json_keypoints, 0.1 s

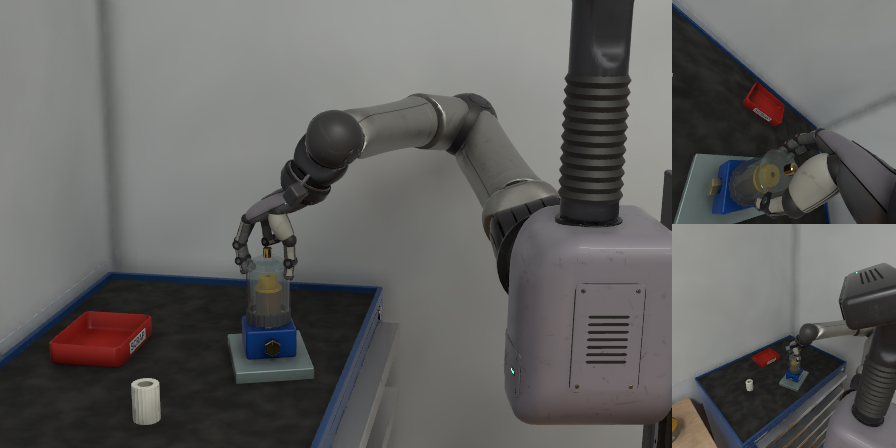R 403 -237 131, -1 0 -100, 84 -55 -1, 51, tips 12 7 105, 20 70 105, 5 71 105, -8 35 49. Base. Camera 331 1065 532, -1 -97 -25, -100 1 0
{"arm": {"points": [403.6, -237.1, 250.6, 372.8, -217.3, 130.9, 432.2, -256.0, 130.2], "thumb": [11.7, 7.1, 104.5], "index": [20.1, 70.3, 105.3], "middle": [5.1, 70.7, 105.2], "ring": [-8.5, 34.8, 48.8]}, "base": [0.0, 0.0, 0.000]}

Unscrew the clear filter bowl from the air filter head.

{"arm": {"points": [402.1, -238.1, 249.9, 373.9, -240.4, 130.0, 429.9, -235.6, 129.9], "thumb": [12.6, 16.1, 104.5], "index": [19.1, 63.3, 105.3], "middle": [5.1, 63.6, 104.2], "ring": [-8.5, 35.2, 47.4]}, "base": [-0.1, 0.1, 0.000]}
